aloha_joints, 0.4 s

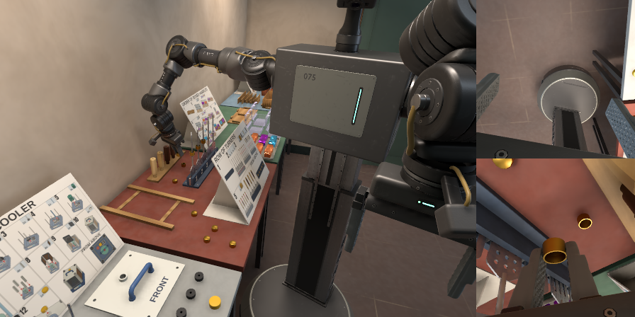R joints 49 100 -104 97 -58 0 93, 61 -676 124, -38 1 -92, -10 -99 3, 22. L joints 129 21 -128 84 -72 38 147, 581 252 464, 0 0 -100, 0 -100 0, 110. Torso joints 834. Camera 917 219 747, -74 -48 -47, -56 83 3
[2.251, 0.368, -2.241, 1.473, -1.254, 0.662, 2.566, 1.00, 0.863, 1.743, -1.819, 1.696, -1.012, -0.004, 1.616, 0.20, 0.834]

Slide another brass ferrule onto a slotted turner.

[2.251, 0.369, -2.240, 1.475, -1.253, 0.660, 2.568, 1.00, 0.938, 2.058, -1.821, 1.714, -1.069, 0.317, 1.891, 0.00, 0.835]
